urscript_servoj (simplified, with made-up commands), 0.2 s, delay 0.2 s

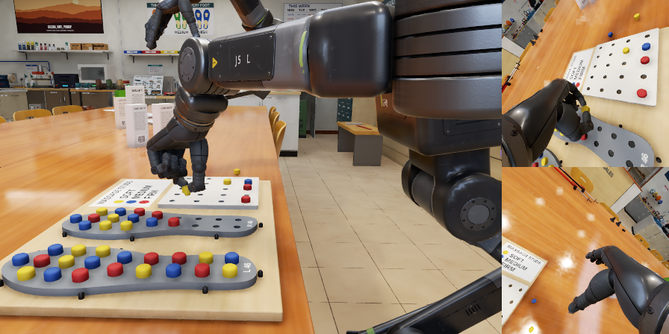R joints 112 27 -64 86 -113 102 -129, 582 -117 323, 0 0 -100, 100 0 0, 96, tips 15 -12 123, 21 106 124, 4 106 125, -13 107 122, -28 104 102. L joints 91 64 -85 115 82 -52 5, 486 205 55, 0 0 -100, -69 72 0, 5, tips 17 -32 106, 18 -60 108, 7 -44 66, -10 -41 59, -21 -40 53. Torso joints 180. Camera 346 770 230, 6 -97 -22, -100 -6 1
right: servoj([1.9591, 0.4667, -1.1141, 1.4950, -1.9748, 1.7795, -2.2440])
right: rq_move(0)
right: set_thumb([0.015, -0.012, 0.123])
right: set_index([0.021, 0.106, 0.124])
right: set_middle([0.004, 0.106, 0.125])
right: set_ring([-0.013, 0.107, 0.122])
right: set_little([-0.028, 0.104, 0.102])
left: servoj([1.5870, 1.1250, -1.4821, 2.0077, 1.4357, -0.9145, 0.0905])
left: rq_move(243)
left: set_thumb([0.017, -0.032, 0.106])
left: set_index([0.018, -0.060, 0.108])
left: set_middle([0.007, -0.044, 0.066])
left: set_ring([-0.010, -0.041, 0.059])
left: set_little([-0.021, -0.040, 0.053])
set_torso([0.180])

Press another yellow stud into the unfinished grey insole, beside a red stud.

right: servoj([1.9578, 0.4667, -1.1149, 1.4949, -1.9754, 1.7786, -2.2442])
left: servoj([1.5821, 1.1667, -1.5167, 1.9717, 1.4329, -0.8695, 0.0718])
left: rq_move(255)
left: set_thumb([0.018, -0.034, 0.105])
left: set_index([0.018, -0.056, 0.106])
left: set_ring([-0.011, -0.041, 0.059])
